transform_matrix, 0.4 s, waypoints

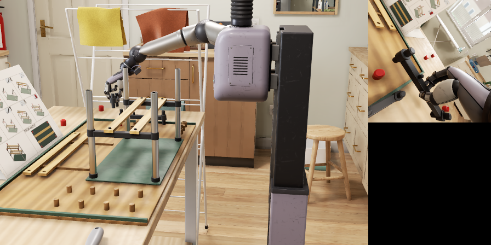R 566 -395 96, 0 0 -100, 97 24 0, 12, tips 13 27 105, 20 52 105, 6 51 106, -8 34 53. Base. Camera -18 1513 556, 15 -95 -27, -99 -16 0
matrix: -0.239 0.971 0.004 0.566 0.971 0.239 0.001 -0.395 0.000 0.005 -1.000 0.096; gripper: 0.012; thumb: 0.013 0.027 0.105; index: 0.020 0.052 0.105; middle: 0.006 0.051 0.106; ring: -0.008 0.034 0.053
base: 0.000 0.000 0.000

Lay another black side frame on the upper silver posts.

matrix: -0.560 0.829 0.012 0.510 0.829 0.560 0.001 -0.326 -0.006 0.011 -1.000 0.166; gripper: 0.000; thumb: 0.014 0.038 0.101; index: 0.019 0.046 0.103; middle: 0.005 0.044 0.103; ring: -0.008 0.034 0.050
